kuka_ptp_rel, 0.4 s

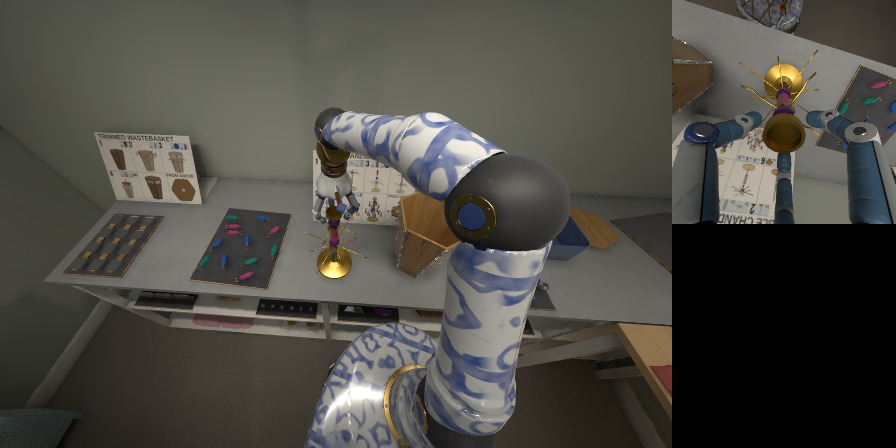R joints -23 23 27 89 -11 71 -39, 404 326 1122, 0 1 -100, -1 100 1, 58, tips 0 -37 146, 32 18 146, -32 18 146. Torso joints 590. Base. Head 20 52. Camera 11 177 1607, 58 21 -79, 34 -94 0

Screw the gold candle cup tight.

PTP_REL {A1 5.87, A2 1.83, A3 8.53, A4 -0.32, A5 -4.06, A6 1.02, A7 -41.94}
GRIP(57.4)
